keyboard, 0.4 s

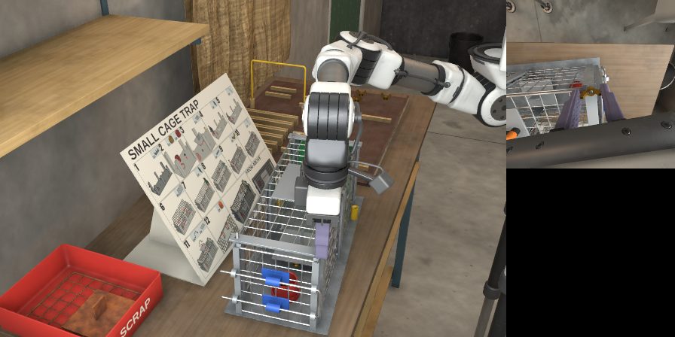R 98 553 696, 0 100 0, -17 0 -99, 31. Base. Camera 732, -1 51 86, 100 2 0

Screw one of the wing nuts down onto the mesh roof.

> e2 x31
